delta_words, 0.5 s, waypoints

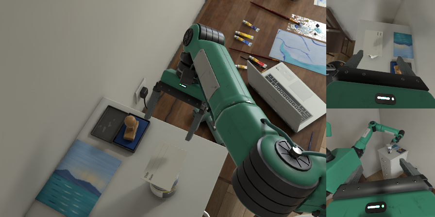R 738 504 696, -78 26 -57, -60 -3 80, 110. L 32 775 421, -35 72 -60, -87 0 50, 100. Camera 981, 2 86 51, 100 -2 0

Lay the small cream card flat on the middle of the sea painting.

R left 1 tipaway 0 L right 18 down 6 near 19 tipaway 1 ccw 6 tipright 1
